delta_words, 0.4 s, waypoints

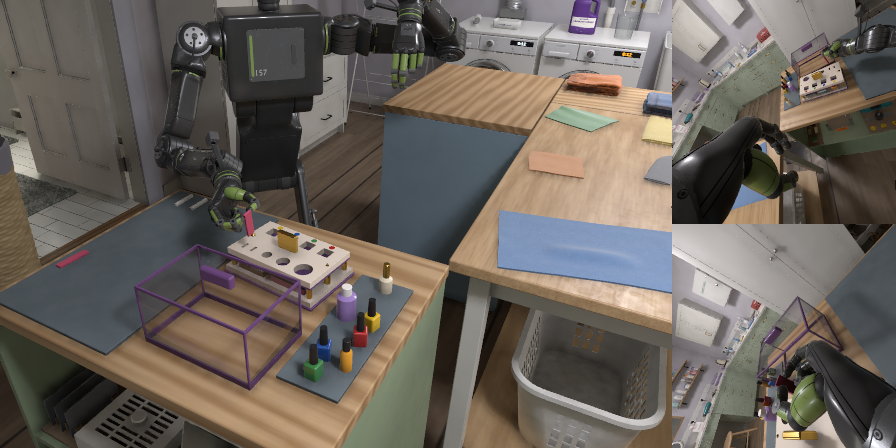R -170 543 963, 77 2 -64, -61 30 -73, 5, tips 18 32 106, 18 61 108, 6 44 65, -10 42 57, -21 41 52. L 162 374 1371, 0 100 -1, 13 1 99, 32, tips 15 -23 124, 24 -70 125, 7 -70 125, -10 -41 66, -21 -39 60. Base. Camera 698, 0 50 87, 100 -1 0

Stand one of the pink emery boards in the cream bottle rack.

R right 2 down 23 near 3 tipaway 1 close 5t501503499i501497498m500500501r500499500l500500500 L away 1 tipaway 0t500500500i500501500m500501500r500500500l500500500 B500500500
